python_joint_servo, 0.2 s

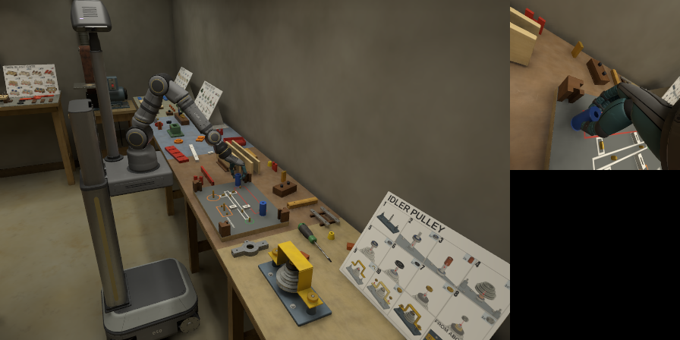R joints 25 21 -8 121 -35 0 41, 447 -238 69, 3 0 -100, 80 -61 3, 22, tips 13 21 105, 17 56 105, 4 55 105. Torso joints 582. Base. Camera -92 -1558 765, 39 82 -42, 91 -42 2
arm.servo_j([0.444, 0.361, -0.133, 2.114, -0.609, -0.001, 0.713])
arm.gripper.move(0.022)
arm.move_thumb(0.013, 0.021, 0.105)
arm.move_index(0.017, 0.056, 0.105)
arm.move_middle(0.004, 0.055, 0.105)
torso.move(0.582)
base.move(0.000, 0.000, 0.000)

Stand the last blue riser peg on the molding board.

arm.servo_j([0.425, 0.370, -0.155, 2.116, -0.606, -0.014, 0.715])
arm.gripper.move(0.007)
arm.move_thumb(0.013, 0.026, 0.103)
arm.move_index(0.017, 0.053, 0.104)
arm.move_middle(0.004, 0.054, 0.104)
